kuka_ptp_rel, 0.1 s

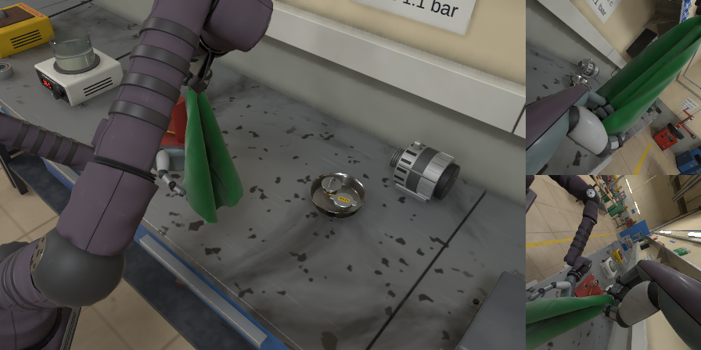R joints -33 -39 -31 82 -8 89 -75, 295 -525 435, 44 -9 -89, 52 84 17, 0, tips 16 37 140, 21 48 142, 4 43 141, -13 43 136, -28 45 121. L joints -36 69 21 86 -103 -46 127, 273 -480 191, -91 -38 -18, -39 92 0, 11, tips 15 -29 139, 21 -55 141, 4 -55 141, -12 -56 136, -28 -58 121. Torso joints 532. Camera -406 -609 856, 73 -4 -68, -5 -100 0

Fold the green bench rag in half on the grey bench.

L: GRIP(12.1)
